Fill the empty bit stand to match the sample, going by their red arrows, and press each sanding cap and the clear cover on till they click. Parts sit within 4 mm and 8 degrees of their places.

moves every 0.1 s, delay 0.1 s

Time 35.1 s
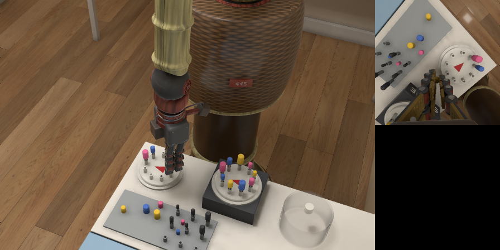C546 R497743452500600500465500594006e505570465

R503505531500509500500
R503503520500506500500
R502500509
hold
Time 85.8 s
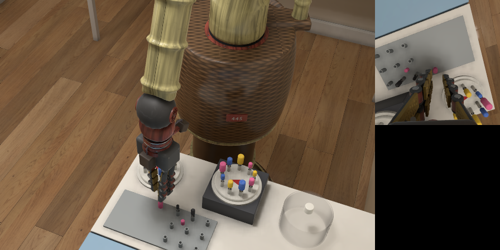C546 R489750430500600502422499563022e510588473

R500506501
hold
hold
hold
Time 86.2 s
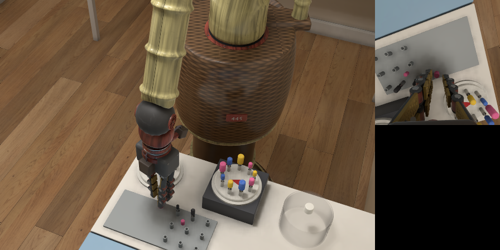C546 R489752430500600500422500563022e510589473

R501502500
R501506500
R501512501
R501515501
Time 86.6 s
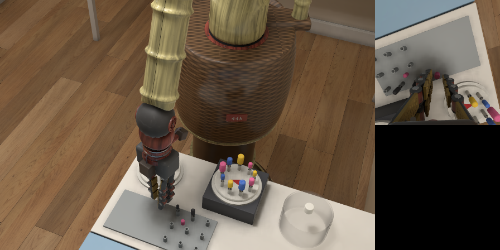C546 R489756430500600501422500563022e509592471

R501513501
R501508501500499501478
R501503501
R501501501499500500500
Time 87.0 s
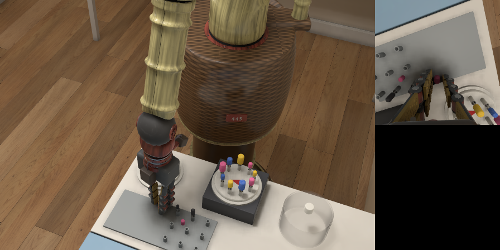C546 R489760430500600501422499562022e508595469

hold
hold
hold
hold
